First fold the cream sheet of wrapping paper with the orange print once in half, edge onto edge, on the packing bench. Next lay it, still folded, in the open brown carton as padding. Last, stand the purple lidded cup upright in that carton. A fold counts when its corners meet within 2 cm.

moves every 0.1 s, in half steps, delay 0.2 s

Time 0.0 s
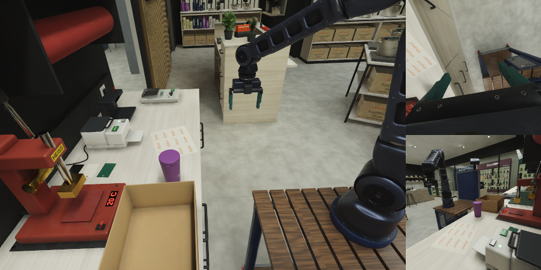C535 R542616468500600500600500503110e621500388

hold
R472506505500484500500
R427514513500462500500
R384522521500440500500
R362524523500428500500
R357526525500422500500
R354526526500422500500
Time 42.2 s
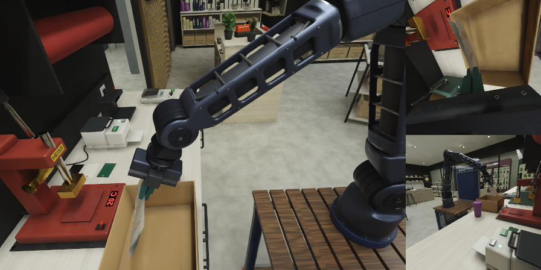C535 R458613342457590497590543506002e594505370

R489648499501500503500
R496638500500500500500
R507624499500500496500
R515606501501500489500
R520592502501500485500
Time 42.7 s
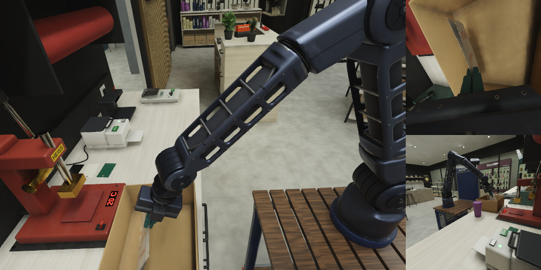C535 R457642341457590497590543506002e578512367

R516574500501500485500
R511556501501500489522
R506534501
hold
hold
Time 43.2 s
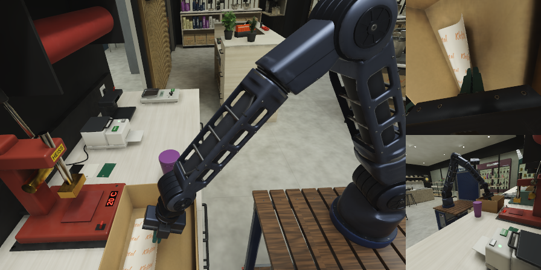C535 R459660341464593498593536506002e567518365

R500500500501500498522
hold
hold
hold
hold
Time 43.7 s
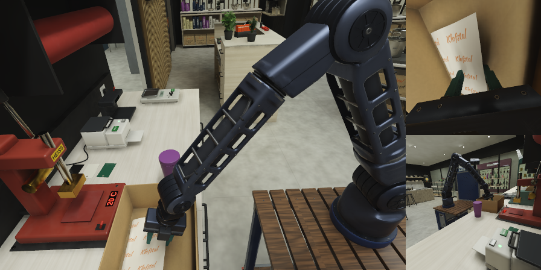C535 R460663341466594498594534506046e566519365

hold
R503448499500500491506
R504394500501500482521
R503346499501500473500
R501334503500500466540
R501346514501500460527
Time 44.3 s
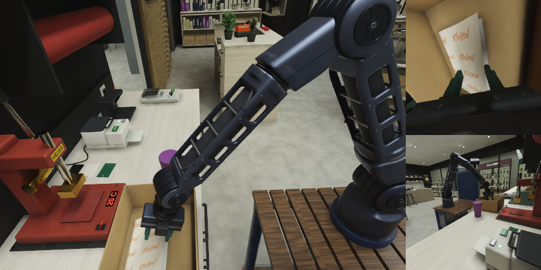C535 R460657341469595498595531506049e568518367

R502366538501500460514
R504412580502500467500
R506452624501500478505
R509484655500500487500
R509496669
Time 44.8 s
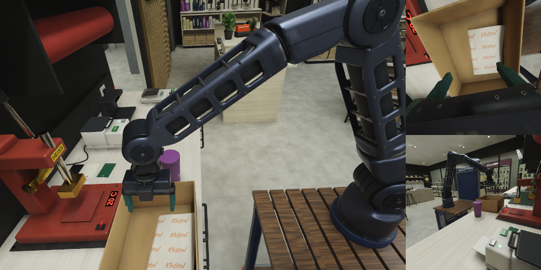C535 R461627348495600500600505506107e574514372

R509500671500500496500
R509500671502500496503
R510502667
R508500652
R505500612
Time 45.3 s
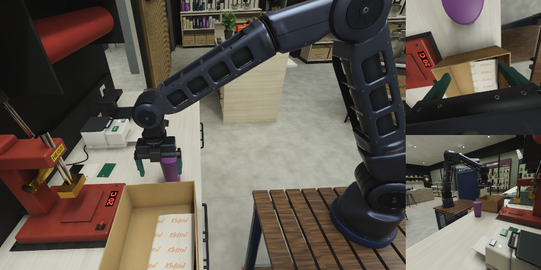C535 R462626382499600500600501506110e576514383

R503500570
R502500530
hold
hold
hold
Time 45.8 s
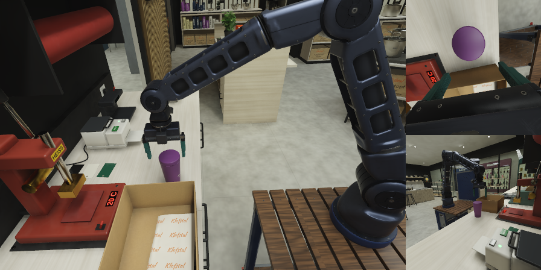C535 R464626400500600500600500506110e577514390

R498508533
R496518562
R496538582
R497556573
R498576549
R499590527
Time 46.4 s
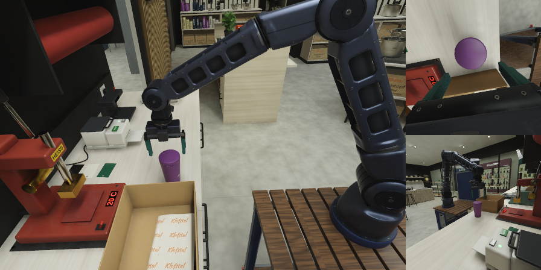C535 R463629407500600500600500506110e575516393

R500588509
R501576503500500500486
R500556500
R500538500
hold
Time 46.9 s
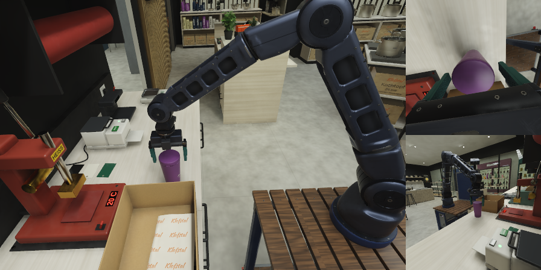C535 R463645414500600500600500506110e569521397

R500510500
hold
R500500500500500500476
hold
hold
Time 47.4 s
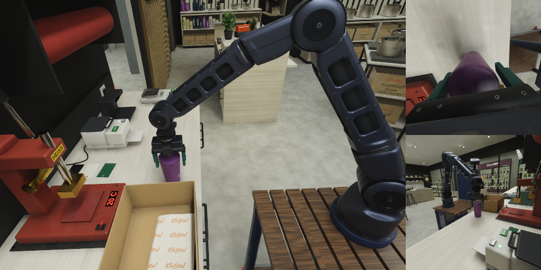C535 R463650414500600500600500506096e566522398

hold
R500500500500500500490
hold
R500498500
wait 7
R500496500
hold
hold
hold
hold
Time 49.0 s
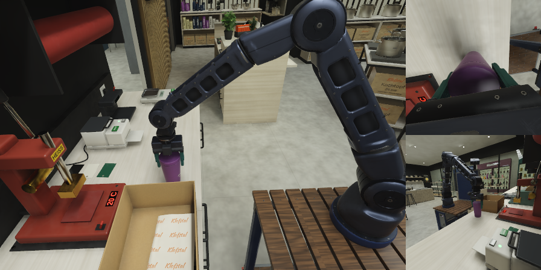C535 R463650414500600500600500506082e566522398

R500492500
R500482500
R500460500
R500438500
R500404500
R501376498
R501356489
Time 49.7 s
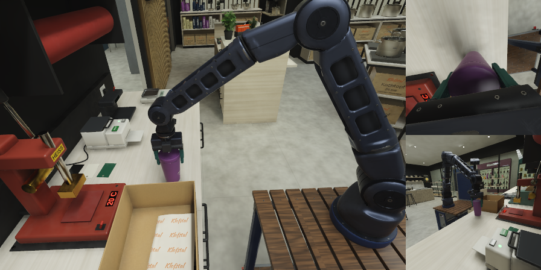C535 R463645414500600500600500506082e569521397

R502354476
R505366448
R507386420
R510414389
R512440368
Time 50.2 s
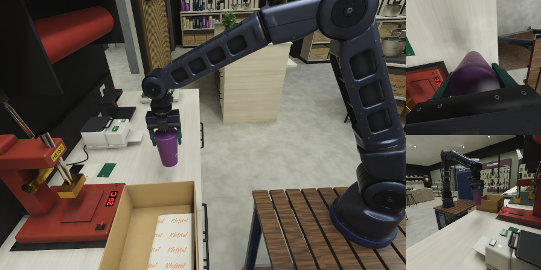C535 R463619411500600500600500506082e578514393

R515464356
R515478351
R514490348
R514496348
R514506348
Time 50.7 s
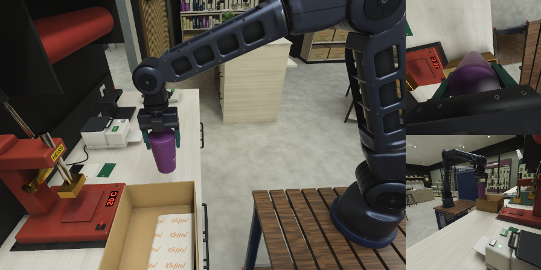C535 R465606386500600500600500506082e585510383

R514514348
R513522355
R512528368
R510524403
R507514440
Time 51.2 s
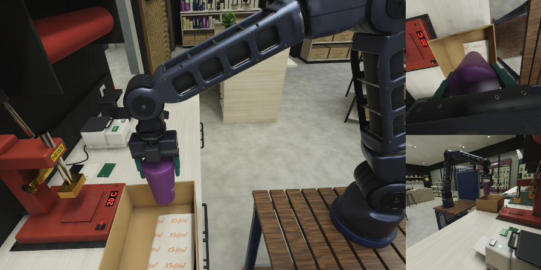C535 R468608355500600500600500506082e585509375

R503504474
hold
hold
hold
R500538500
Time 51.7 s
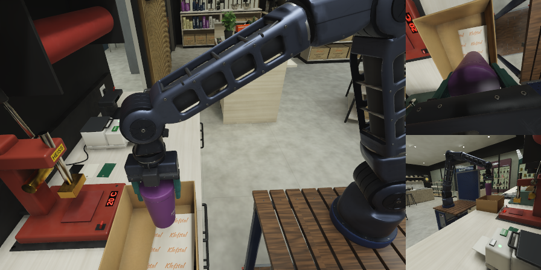C535 R469611342500600500600500506082e583510372

R500576500
R500612500
R500620500
R500622500
R503618499
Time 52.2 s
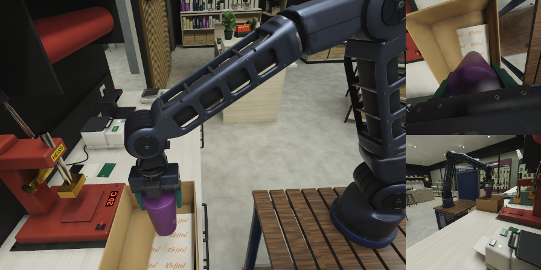C535 R469623342500600500600500506082e580511372

R503602499
R503582499
R500556500
R500538500
R499520502
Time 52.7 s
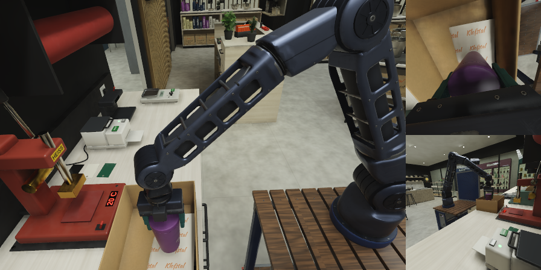C535 R469643342500600500600500506082e570516372

R500510500
hold
hold
hold
hold
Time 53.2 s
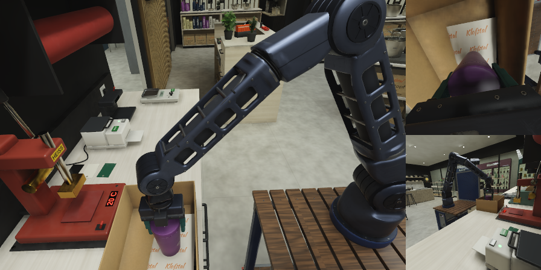C535 R469648342500600500600500506082e568518372

hold
hold
R500500500500500500510
R500498500500500500504
R500498500500500500519
R500498500
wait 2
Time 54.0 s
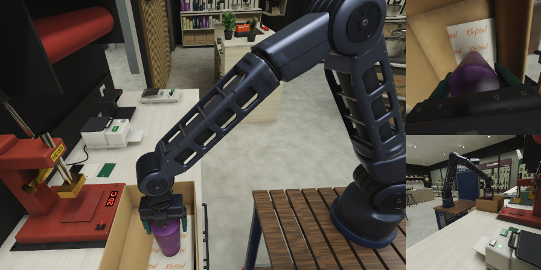C535 R469648342500600500600500506086e568518372

hold
hold
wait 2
R500482500
R500446500
R500408500
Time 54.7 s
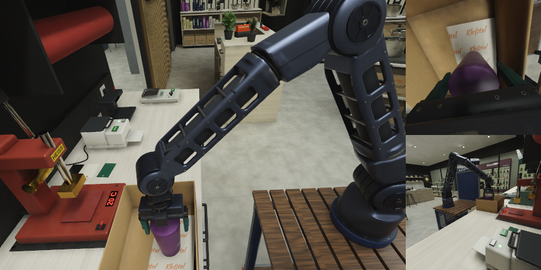C535 R469648342500600500600500506101e568518372

R500384500
R506380501
R518380501
R531384501
R549388502
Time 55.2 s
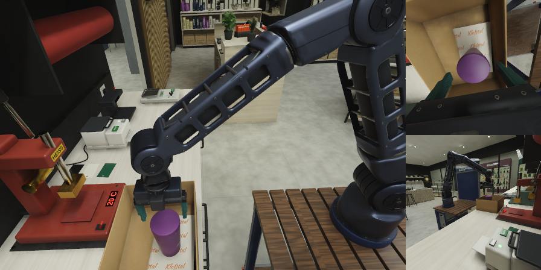C535 R470630342500600500600500506101e575513372

R550406500
R538440500
hold
hold
hold
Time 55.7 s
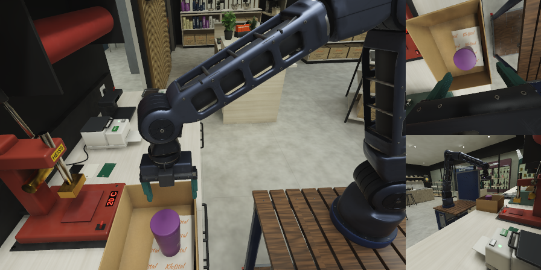C535 R477611342500600500600500506101e590507372

hold
hold
hold
hold
hold
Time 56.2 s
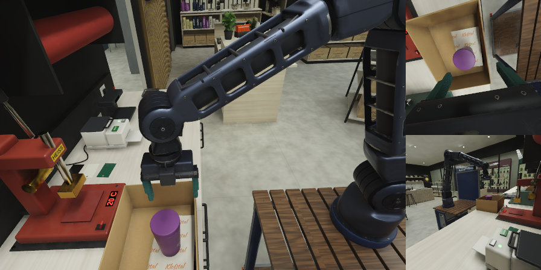C535 R478611342500600500600500506101e591506372

hold
hold
hold
hold
hold
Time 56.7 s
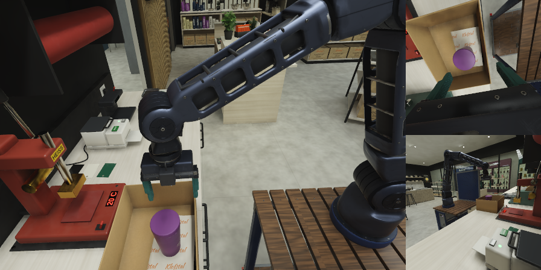C535 R478611342500600500600500506101e591506372

done
